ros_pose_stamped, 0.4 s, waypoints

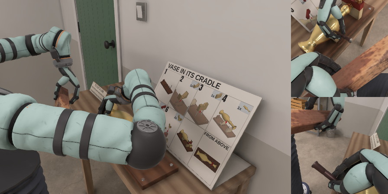R 400 -140 126, -52 14 -84, 31 95 -4, 6, tips 13 29 104, 17 48 105, 4 48 105. L 323 -30 192, -64 1 -77, -71 38 59, 31, tips 14 -19 104, 17 -62 105, 3 -63 105. Base. Camera 37 -696 522, 66 62 -44, 68 -73 0
right_pose: {position: {x: 0.4001, y: -0.1400, z: 0.1262}, orientation: {x: -0.158, y: -0.946, z: -0.027, w: 0.281}}
right_gripper: {position: 0.0060}
right_thumb: {thumb_x: 0.0134, thumb_y: 0.0294, thumb_z: 0.1044}
right_index: {index_x: 0.0174, index_y: 0.0477, index_z: 0.1051}
right_middle: {middle_x: 0.0042, middle_y: 0.0484, middle_z: 0.1051}
left_pose: {position: {x: 0.3231, y: -0.0297, z: 0.1915}, orientation: {x: 0.524, y: -0.782, z: -0.192, w: 0.278}}
left_gripper: {position: 0.0311}
left_thumb: {thumb_x: 0.0138, thumb_y: -0.0186, thumb_z: 0.1044}
left_index: {index_x: 0.0175, index_y: -0.0618, index_z: 0.1053}
left_middle: {middle_x: 0.0029, middle_y: -0.0628, middle_z: 0.1053}
base: {forward: 0.0000, left: 0.0000, turn_left: 0.000}

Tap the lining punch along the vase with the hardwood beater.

right_pose: {position: {x: 0.3976, y: -0.1392, z: 0.1276}, orientation: {x: -0.159, y: -0.946, z: -0.026, w: 0.281}}
right_gripper: {position: 0.0000}
right_thumb: {thumb_x: 0.0124, thumb_y: 0.0414, thumb_z: 0.1004}
right_index: {index_x: 0.0167, index_y: 0.0403, index_z: 0.1025}
right_middle: {middle_x: 0.0036, middle_y: 0.0427, middle_z: 0.1023}
left_pose: {position: {x: 0.3238, y: -0.0293, z: 0.1919}, orientation: {x: 0.524, y: -0.782, z: -0.192, w: 0.278}}
left_gripper: {position: 0.0161}
left_thumb: {thumb_x: 0.0138, thumb_y: -0.0466, thumb_z: 0.0944}
left_index: {index_x: 0.0173, index_y: -0.0419, index_z: 0.0999}
left_middle: {middle_x: 0.0039, middle_y: -0.0518, middle_z: 0.1013}
base: {forward: 0.0000, left: 0.0001, turn_left: 0.000}
